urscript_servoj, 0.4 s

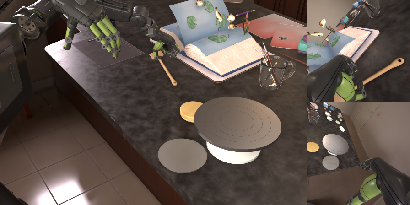R joints 141 20 -87 104 -75 94 -95, 358 -2 414, 0 0 -100, 100 0 0, 96, tips 15 -12 123, 21 106 124, 4 106 125, -13 107 122, -28 104 102. L joints 47 91 -62 83 75 -42 29, 432 634 52, -1 0 -100, -89 -46 1, 15, tips 17 -26 106, 17 -68 108, 6 -43 74, -10 -40 66, -22 -39 59. Torso joints 475. Camera 644 -732 794, -16 81 -57, 98 18 -1
servoj([2.4575, 0.3481, -1.5149, 1.8106, -1.3172, 1.6493, -1.6620]) # right
rq_move(0) # right
set_thumb([0.015, -0.012, 0.123]) # right
set_index([0.021, 0.106, 0.124]) # right
set_middle([0.004, 0.106, 0.125]) # right
set_ring([-0.013, 0.107, 0.122]) # right
set_little([-0.028, 0.104, 0.102]) # right
servoj([0.8251, 1.5932, -1.0841, 1.4532, 1.3116, -0.7244, 0.5036]) # left
rq_move(215) # left
set_thumb([0.017, -0.026, 0.106]) # left
set_index([0.017, -0.068, 0.108]) # left
set_middle([0.006, -0.043, 0.074]) # left
set_ring([-0.010, -0.040, 0.066]) # left
set_little([-0.022, -0.039, 0.059]) # left
set_torso([0.475])

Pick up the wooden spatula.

servoj([0.7711, 1.5507, -1.1240, 1.4121, 1.2909, -0.6292, 0.5183]) # left
rq_move(214) # left
set_thumb([0.017, -0.025, 0.107]) # left
set_index([0.017, -0.069, 0.108]) # left
set_middle([0.006, -0.044, 0.075]) # left
set_ring([-0.010, -0.040, 0.067]) # left
set_little([-0.021, -0.039, 0.059]) # left
